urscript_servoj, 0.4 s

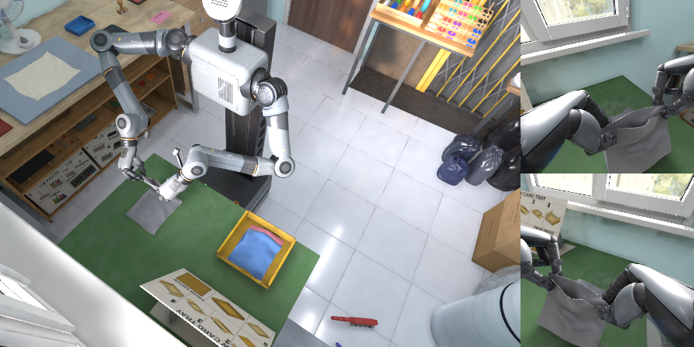R joints 63 73 -88 124 28 -35 104, 543 -75 137, -2 44 -90, 100 6 0, 0, tips 16 34 124, 24 49 124, 6 48 125, -14 43 57. L joints 19 36 -37 121 26 -67 63, 542 46 139, -1 -44 -90, -100 4 -1, 0, tips 17 -34 124, 24 -49 125, 6 -47 124, -14 -43 57. Torso joints 657. Base. Camera 894 627 1274, -48 -24 -84, -55 83 8
servoj([1.1003, 1.2658, -1.5444, 2.1636, 0.4895, -0.6130, 1.8091]) # right
rq_move(255) # right
set_thumb([0.016, 0.034, 0.124]) # right
set_index([0.024, 0.049, 0.124]) # right
set_middle([0.006, 0.048, 0.125]) # right
set_ring([-0.014, 0.043, 0.057]) # right
servoj([0.3382, 0.6340, -0.6417, 2.1199, 0.4494, -1.1770, 1.0970]) # left
rq_move(255) # left
set_thumb([0.017, -0.034, 0.124]) # left
set_index([0.024, -0.049, 0.125]) # left
set_middle([0.006, -0.047, 0.124]) # left
set_ring([-0.014, -0.043, 0.057]) # left
set_torso([0.657])
set_base([0.000, 0.000, 0.0000])

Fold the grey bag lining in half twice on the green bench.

servoj([1.1490, 1.2500, -1.5547, 2.1330, 0.6042, -0.6124, 1.7691]) # right
set_thumb([0.017, 0.046, 0.121]) # right
set_index([0.023, 0.042, 0.122]) # right
set_middle([0.006, 0.042, 0.123]) # right
set_ring([-0.014, 0.043, 0.056]) # right
servoj([0.3731, 0.6198, -0.6248, 2.0844, 0.4977, -1.2023, 1.1045]) # left
set_thumb([0.018, -0.049, 0.120]) # left
set_index([0.023, -0.041, 0.121]) # left
set_middle([0.006, -0.041, 0.121]) # left
set_base([0.000, 0.000, -0.0001])
